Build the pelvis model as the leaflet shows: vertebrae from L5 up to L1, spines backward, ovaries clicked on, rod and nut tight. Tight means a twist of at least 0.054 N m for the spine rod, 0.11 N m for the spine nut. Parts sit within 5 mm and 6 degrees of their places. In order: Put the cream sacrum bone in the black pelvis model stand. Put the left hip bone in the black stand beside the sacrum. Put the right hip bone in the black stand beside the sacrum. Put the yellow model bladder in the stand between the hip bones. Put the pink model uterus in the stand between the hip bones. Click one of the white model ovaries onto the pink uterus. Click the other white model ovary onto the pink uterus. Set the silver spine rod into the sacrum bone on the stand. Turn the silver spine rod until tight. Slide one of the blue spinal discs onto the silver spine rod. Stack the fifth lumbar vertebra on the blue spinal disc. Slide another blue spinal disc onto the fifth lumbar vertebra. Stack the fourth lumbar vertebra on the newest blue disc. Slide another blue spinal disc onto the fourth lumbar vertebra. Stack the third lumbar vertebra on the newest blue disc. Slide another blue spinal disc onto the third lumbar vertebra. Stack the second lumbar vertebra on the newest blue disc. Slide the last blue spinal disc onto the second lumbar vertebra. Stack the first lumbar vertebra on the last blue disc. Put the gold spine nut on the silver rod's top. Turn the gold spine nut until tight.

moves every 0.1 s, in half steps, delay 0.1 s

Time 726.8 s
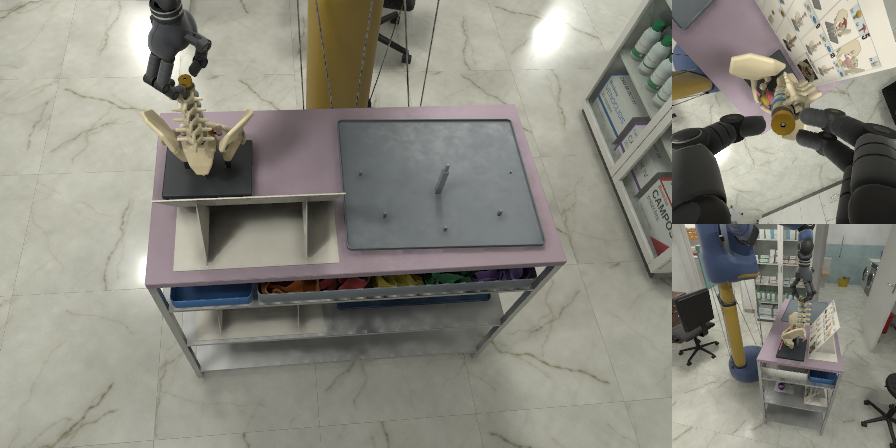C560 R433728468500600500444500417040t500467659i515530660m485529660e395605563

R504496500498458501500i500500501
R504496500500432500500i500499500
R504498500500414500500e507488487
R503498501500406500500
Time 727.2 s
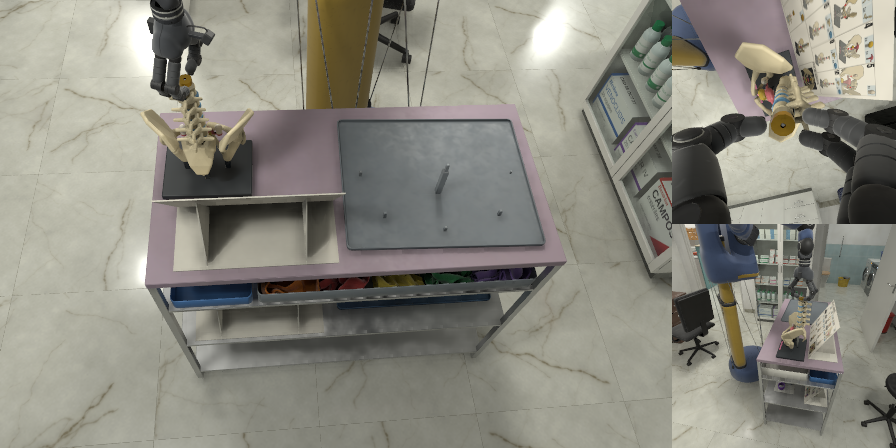C560 R433728467500600500487500401040t500468658i515530660m485530660e396602563

R505498502500404500500
R505498504500404500500e509484486
R504498503500402500500
R504496503500402500500
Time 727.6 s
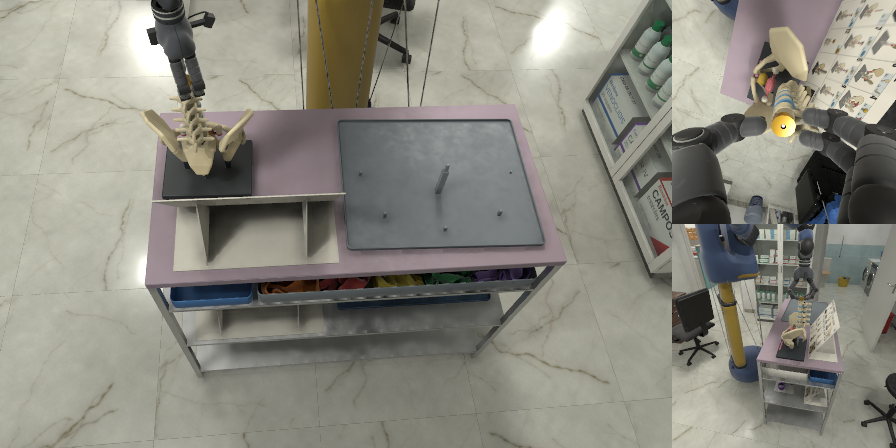C560 R433728468501600500557500418040t500468658i515530660m485530660e398597562

R504496503500404500500
R503496501498402501500e510484490
R501498502498402501500
R502498504500402500500
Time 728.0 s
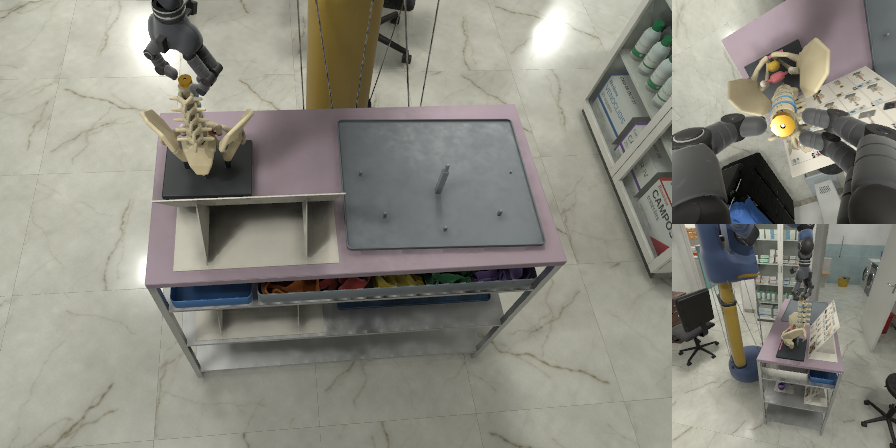C560 R433728468500600500597500476040t500468658i515530660m485530660e401592561

R502496504500402500500
R503496501500404500500e511484487
R503498501500404500500
R501498502500404500500
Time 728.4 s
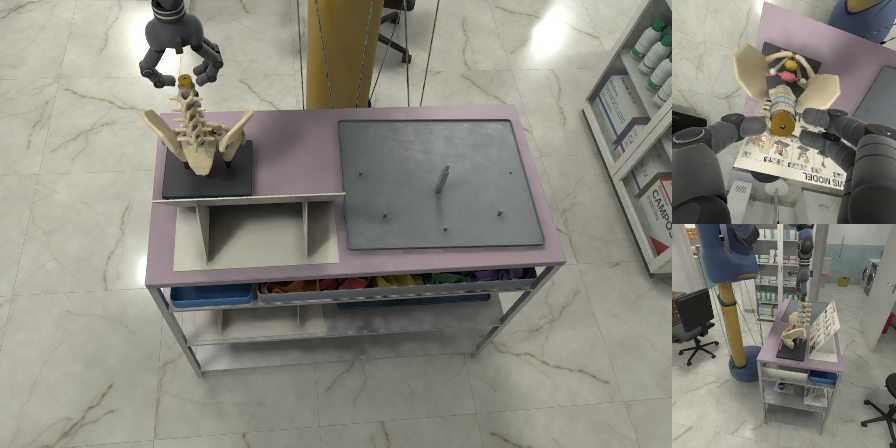C560 R433728468500600500588500548040t500468658i515530660m485530660e404586559

R501496502500402500500
R504496503500402500500
R502496504498404501500e512482489
R501496502497404499500
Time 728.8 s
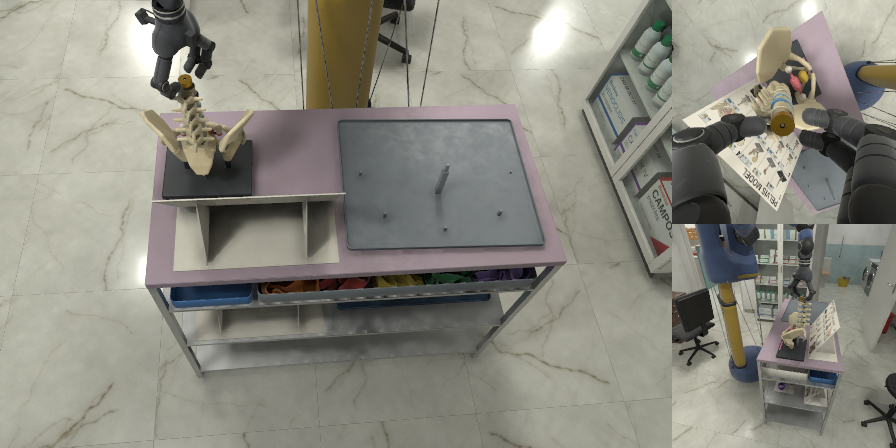C560 R433728468499600500533500594040t500468658i515530660m485530660e408580557

R501496502499404498500
R501498502500402500500
R501498502500404500500
R501498502500404500500e517484480
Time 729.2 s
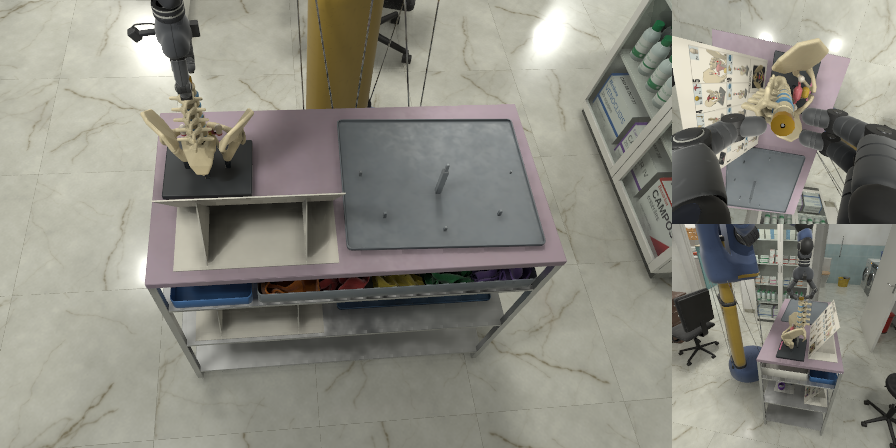C560 R433728468500600500471500596040t500468658i515530660m485530660e412576555

R501496502500402500500
R501496502500410500500
R503496501500424500500
R503498501499446498500t500505500i500495500m500495500
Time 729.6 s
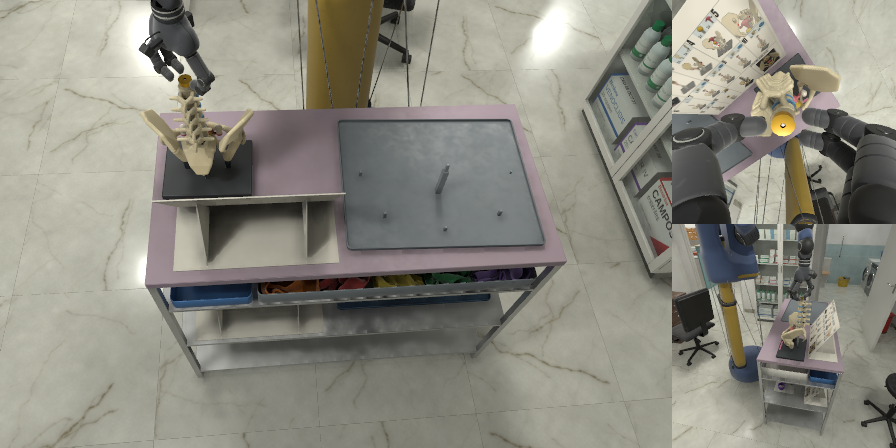C560 R433728467499600501413499549040t500468658i515530660m485530660e418569551

R501498502497474499500
Ri500495500m500495500
R502496504500500500500t500503501i500495500m500495500
Ri500495500m500495500
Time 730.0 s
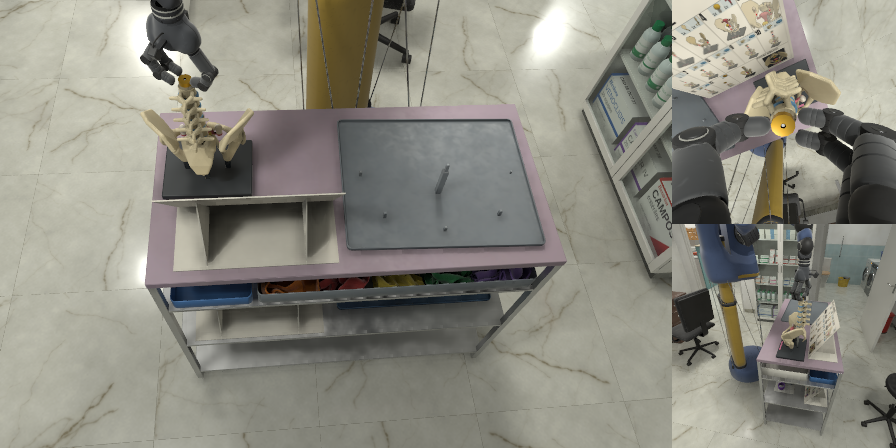C560 R433728468500600500408500538029t500473658i515524660m485524660e418568552

R503498501t500503500i500495500m500495500
Rt500498500i500495500m500495500
Ri500495500m500495500
Rt500497500i500495500m500495500
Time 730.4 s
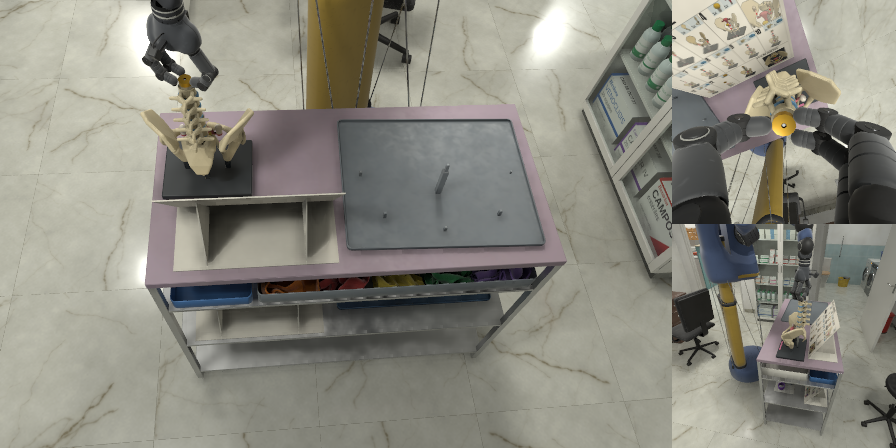C560 R433728467500600500408500539024t500473659i515519660m485519660e418568551

Rt500502500i500499500m500499500
Rt500506498i500499499m500498499
Rt500509497i500497498m500497498
R504498503500512500500t500508496i500495497m500495497
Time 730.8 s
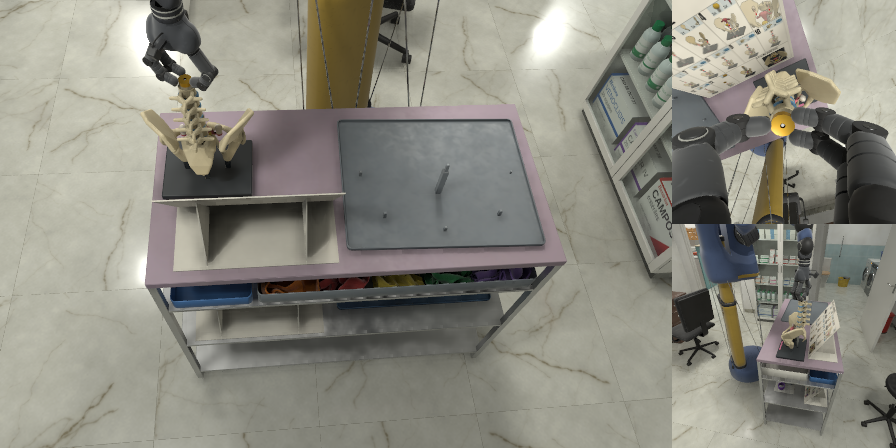C560 R433728467500600500408500539021t500474659i515518660m485518660e418568551

R502498504500536500500t500509497i500493497m500493497e482522500
R502498504500562500500
R502498504500584500500m500492497
R503498501500596500500
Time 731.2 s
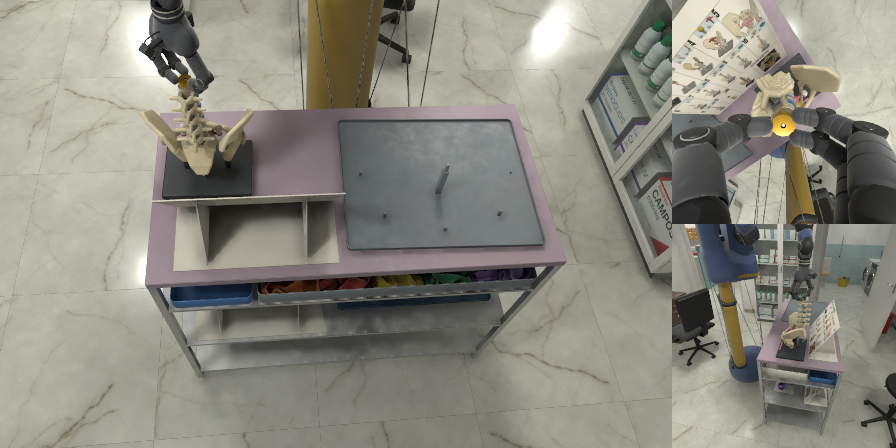C560 R433728467500600500432500573020t500475659i515518660m485518660e415572554

R503498501500596500500
R503498501500598500500e473536505
R504498503500598500500
R504498503500596500500
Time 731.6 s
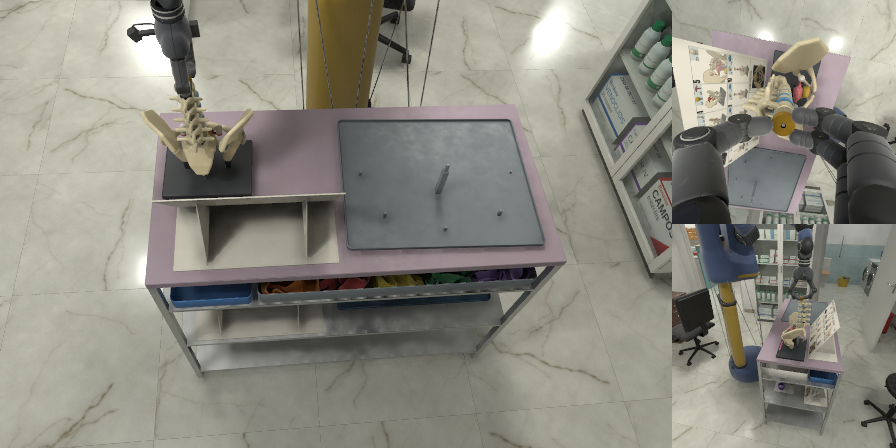C560 R433728467500600500498500600020t500475659i515518660m485518661e410578556

R504498503501598502500
R504498503501598502500e479536500
R503498501500598500500
R503498501500598500500
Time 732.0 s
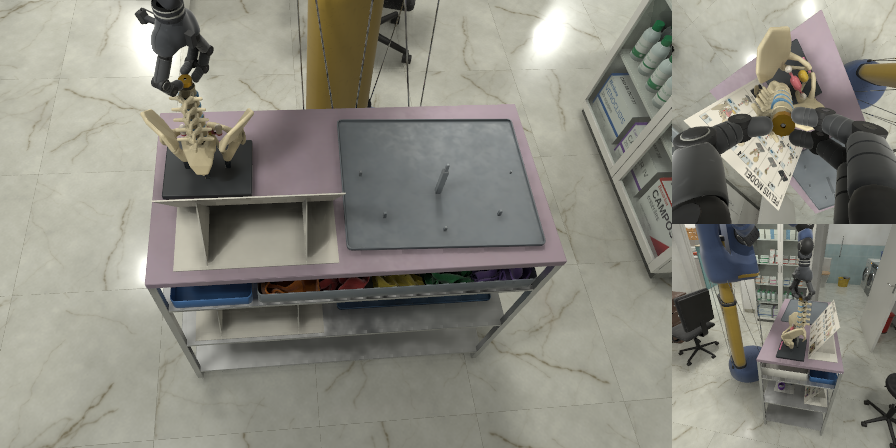C560 R433728468500600500566499575020t500475659i515518660m485517661e406584559

R503500501500598500500
R503500501501598502500
R503498501501596502500e481534499
R503500501500596500500
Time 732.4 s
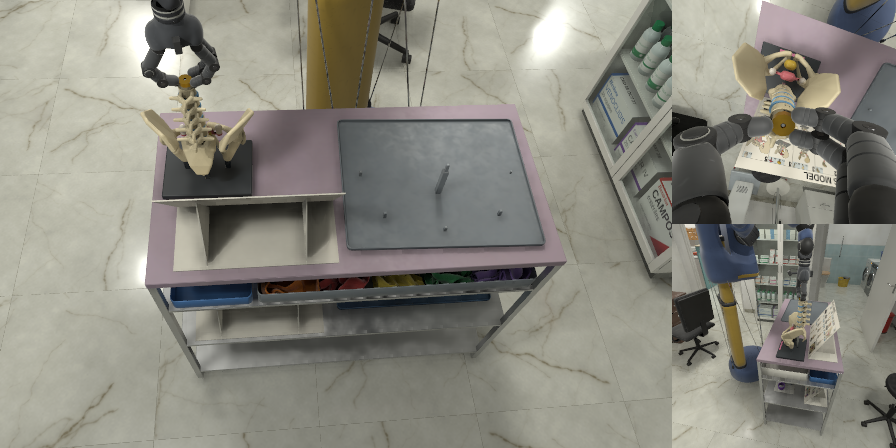C560 R433728468500600500598500521020t500475659i515518660m485518661e403587559

R502500499500598500500
R501500502501596502500
R501500502501596502500
R503500501500598500500e486532499
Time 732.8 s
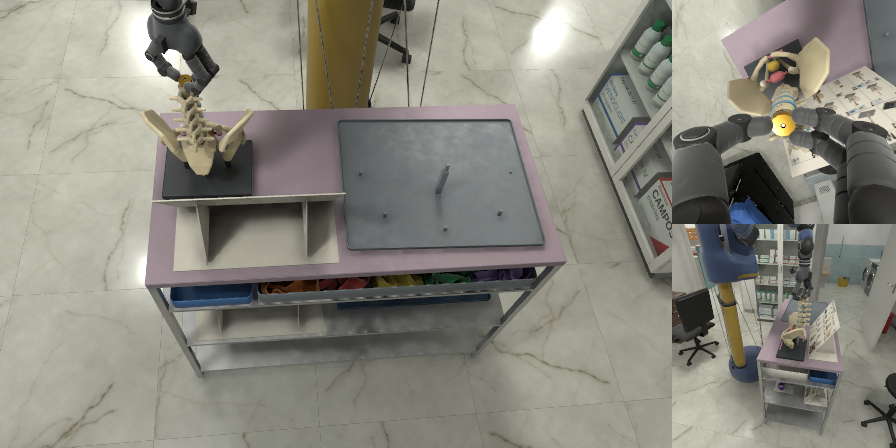C560 R433728468500600500587500451020t500475659i515518660m485518661e400593561

R503500501500598500500
R501500502501598502500
R503500501501596502500e489530492
R503500501500598500500
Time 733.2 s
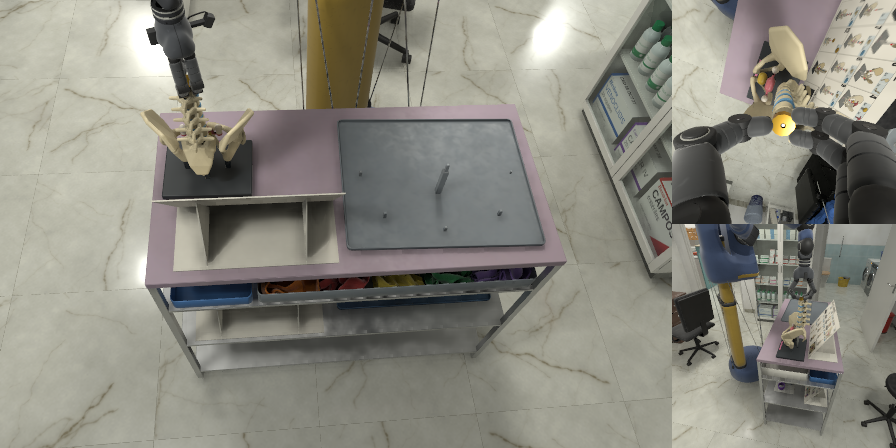C560 R433728467500600500523500403020t500475659i515518660m485517661e397600562

R501500502500598500500
R501500502502592499500
R503500501502580499500e491526491
R503500501500562500500
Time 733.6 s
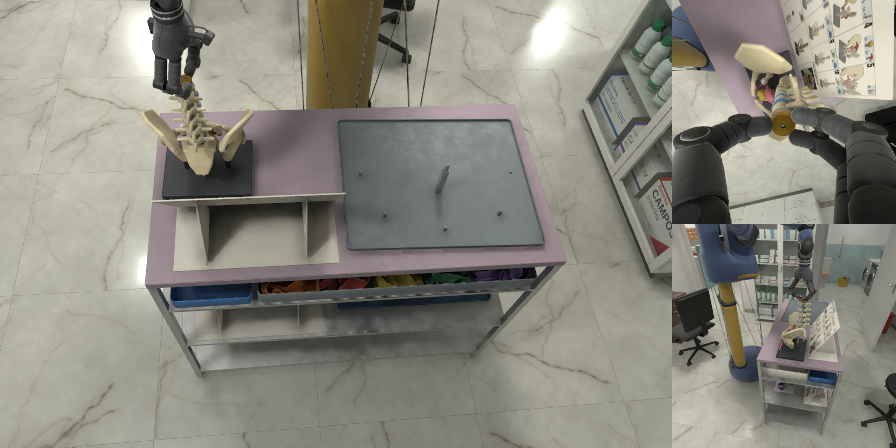C560 R433728467500600500457500410020t500475659i515518660m485517661e395605563

R503500501501534502500
hold
hold
Rt500507497m500493496
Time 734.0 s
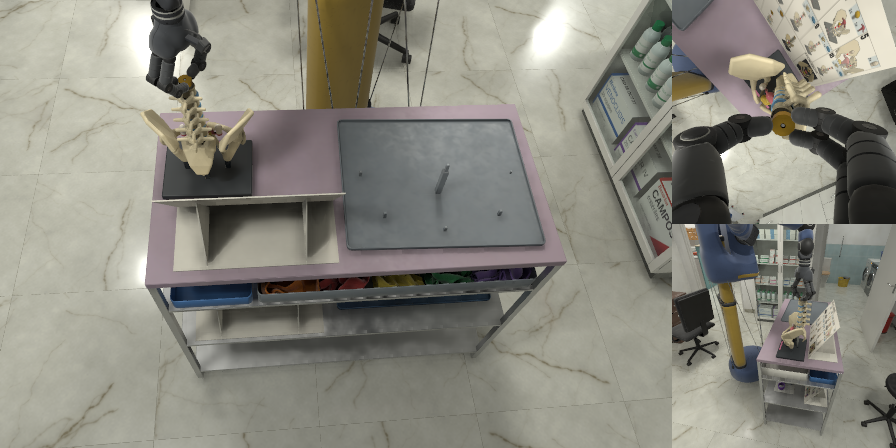C560 R433728467500600500444500417020t500475659i515518660m485517661e394606563

Rt500503499i500497499m500497499
Rt500499500i500501500m500501500
Rt500498500i500502500m500502500
Rt500497500i500504500m500503500
Rt500496500i500504500m500504500
Rt500492500i500511500m500512500
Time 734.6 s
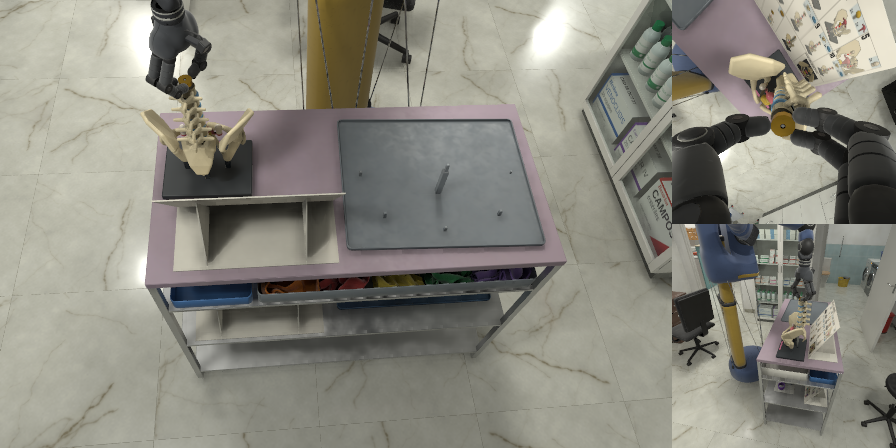C560 R433728467500600500444500417025t500472659i515520660m485520661e394606563

Rt500494500m500510500
Rt500499500
hold
hold
hold
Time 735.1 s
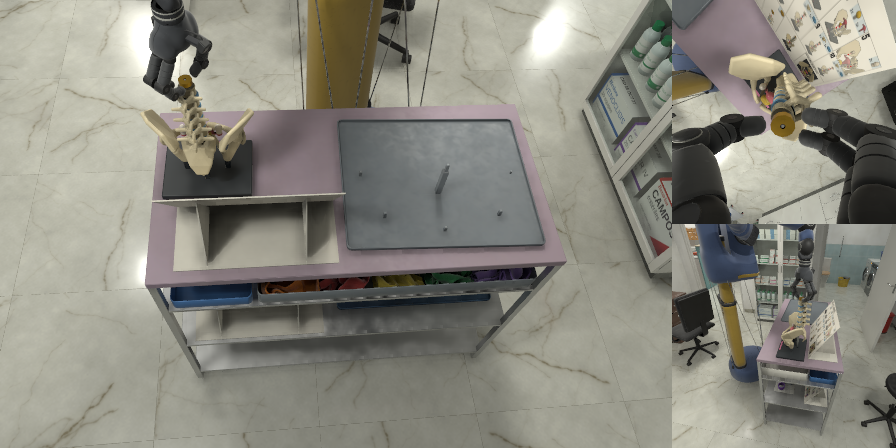C560 R433728467500600500444500417039t500468659i515530660m485530661e394606563

hold
R503496501500480500500
R503496501500454500500
R503496501500430500500
R504498500499412498500e507488492
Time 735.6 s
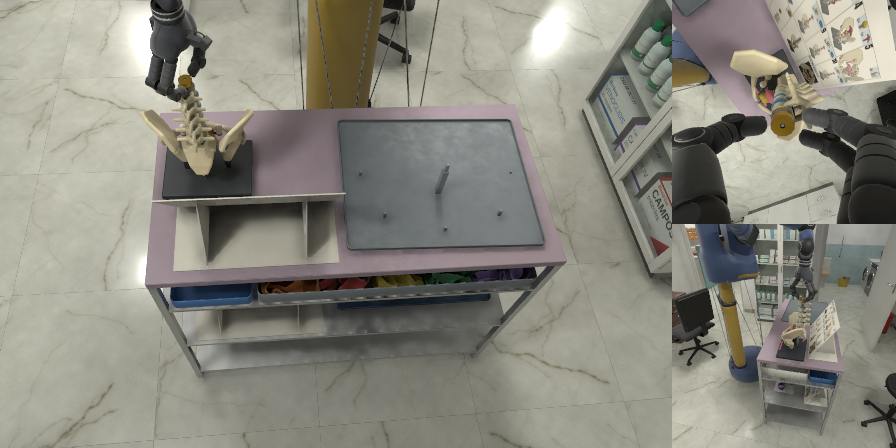C560 R433728467500600500464500407039t500468659i515530660m485530661e396603562

R504498500500406500500
R503496501500404500500
R503496501500404500500e508484489
R504498503500402500500
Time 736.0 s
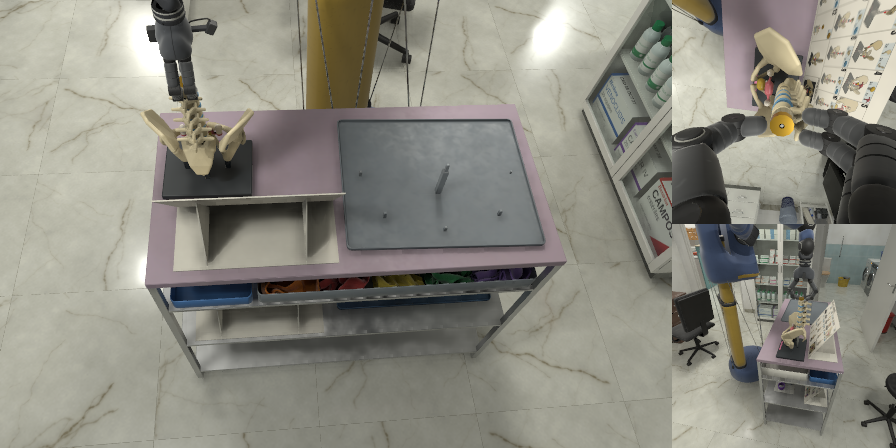C560 R433728467500600500534500406039t500468659i515530660m485530661e398599561

R505500504500402500500
R505498504500404500500
R504496503499404498500e509484491
R504496503500402500500
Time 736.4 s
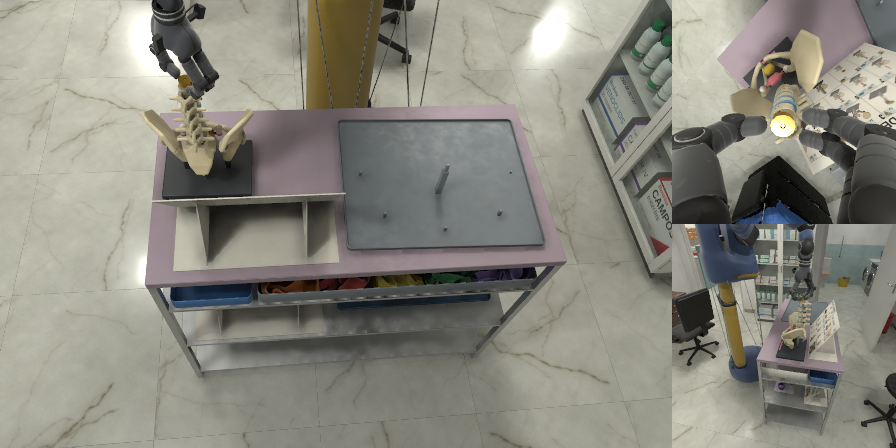C560 R433728468500600500588500452039t500468659i515530660m485530661e400593561

R501498502500402500500
R501498502500402500500
R503498501497404499500e512484489
R504498503498402501500
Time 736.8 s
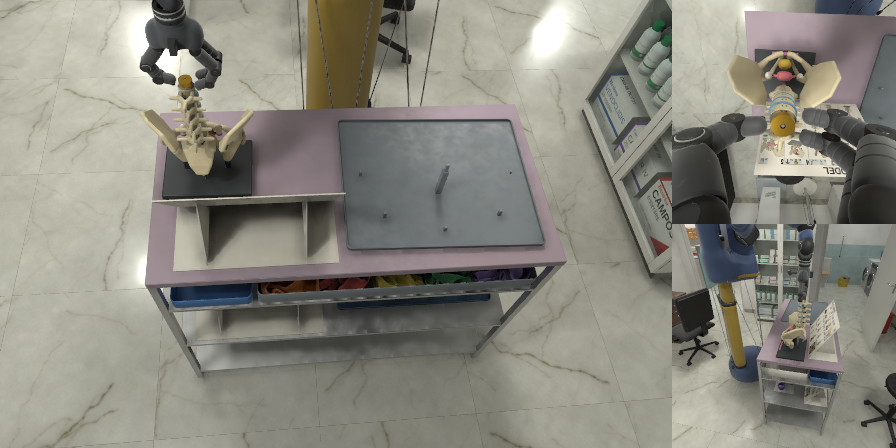C560 R433728468500600501599500515039t500468659i515530660m485530661e403589559

R502496504500402500500
R502496504500404500500e513484486
R502496504500404500500
R502496504500404500500
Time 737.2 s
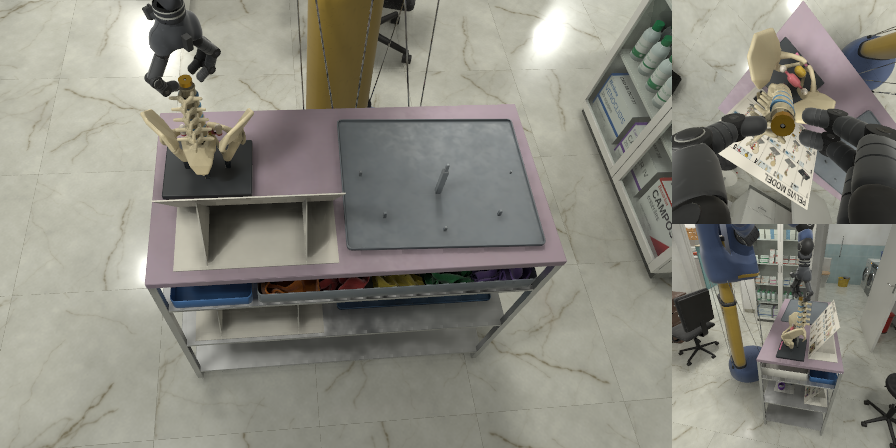C560 R433728468500600500556500583039t500468659i515530660m485530661e407582557

R501496502500402500500
R501498502499402498500
R501498502499404498500e512486485
R501498502500402500500
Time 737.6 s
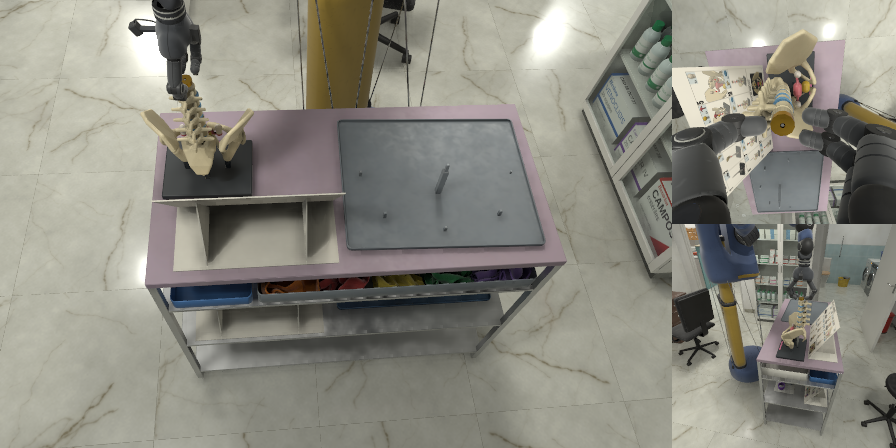C560 R433728468500600501487499599039t500468659i515530660m485530661e411576555

R500498500498402501500
R501498502498404501500
R502496504500410500500e516486483
R501496502500422500500
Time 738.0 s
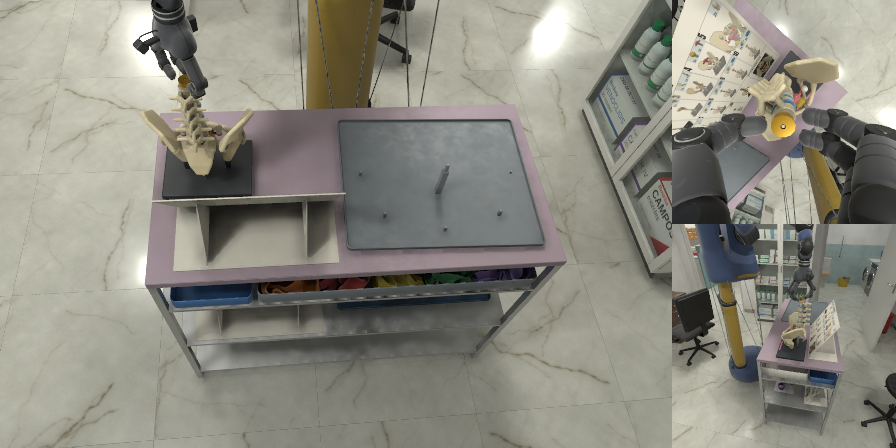C560 R433728467499600500430500572039t500468659i515530660m485530661e415572553

R501496502499448498500t500506500i500495500m500494500
R501498502499476498500
Ri500495500
Rt500503500i500495500m500494500
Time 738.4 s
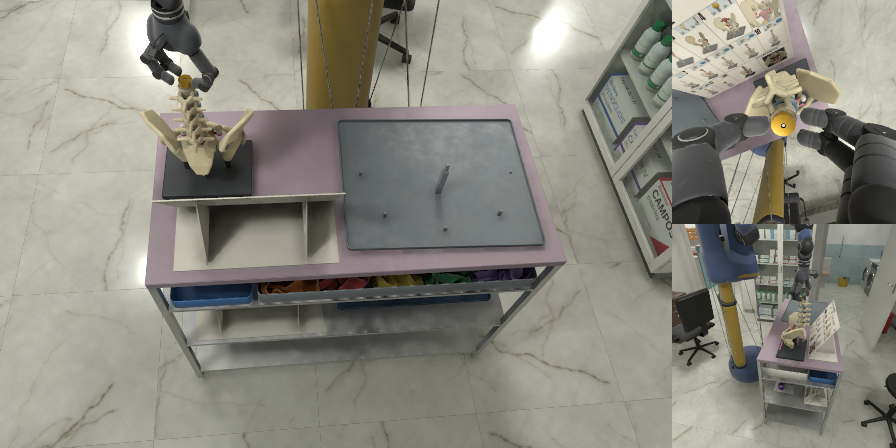C560 R433728467500600500407500538030t500473659i515526660m485525661e417569552

Rt500497500i500495500m500494500
Ri500495500m500494500
Ri500495500m500494499
Ri500495500m500494500
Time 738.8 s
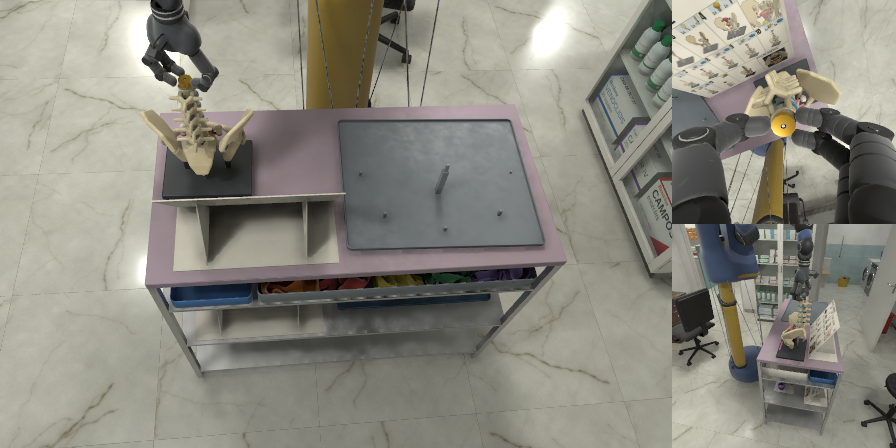C560 R433728467500600500408500538026t500471659i515521660m485519661e417569552

Ri500495500m500494500
Ri500495500m500500499
Rt500505499i500499499m500499498
Rt500508498i500498498m500497498
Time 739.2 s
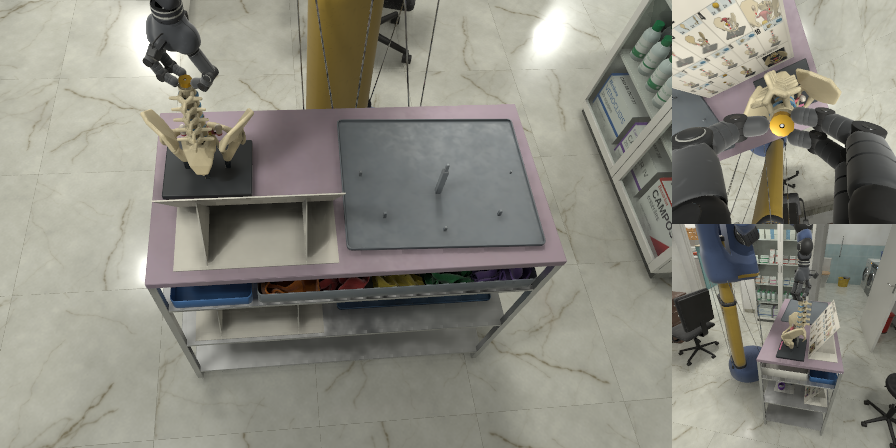C560 R433728468500600500408500538023t500471659i515517661m485516661e417569552

Rt500510497i500496497m500494498
Rt500506498i500496498m500495498
R501496502501514502500
R501496502500540500500t500504498
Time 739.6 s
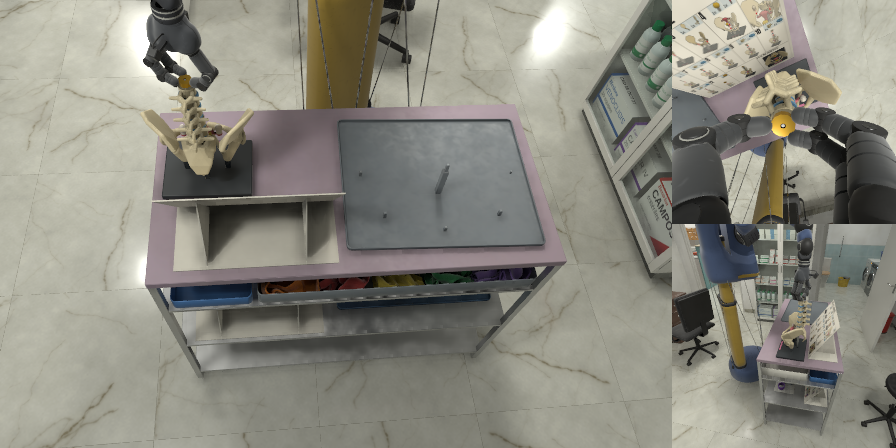C560 R433728468500600500408500538020t500474659i515518660m485515660e417569552

R503496501500566500500
R504496503500584500500
R504496503500594500500t500506497i500494497m500495497
R504496503500596500500m500494497e473536505
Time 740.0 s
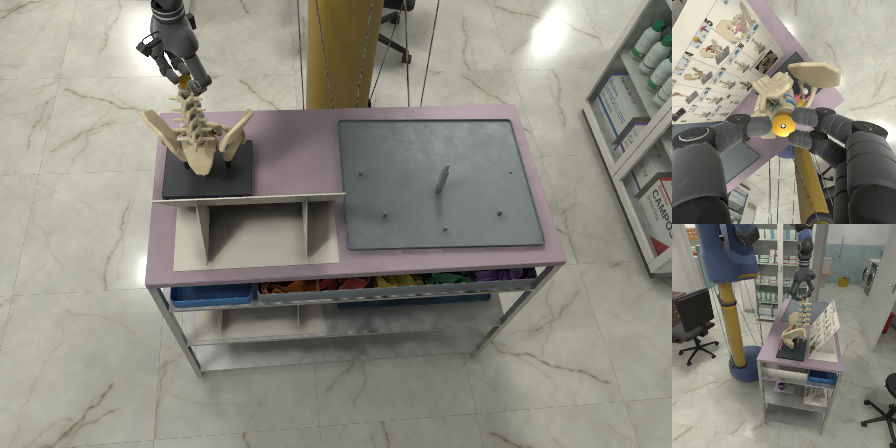C560 R433728468500600500440500580020t500474659i515517660m485516660e413574554

R503496501500598500500
R503496501500600500500t500509497i500492497m500492497
R504496503501600502500
R504496503501596502500e479534500
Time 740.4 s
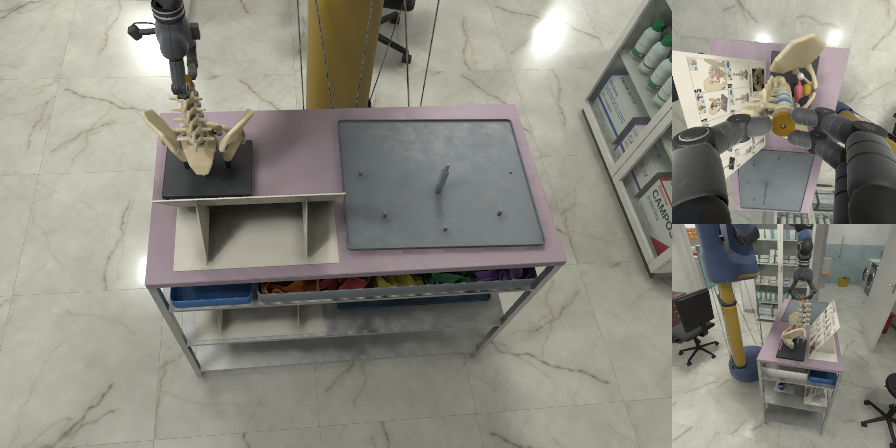C560 R433728468500600500510500600019t500475659i515517660m485515660e409579557

R503498501500596500500
R503498501500596500500
R502498504500598500500
R503496501500598500500
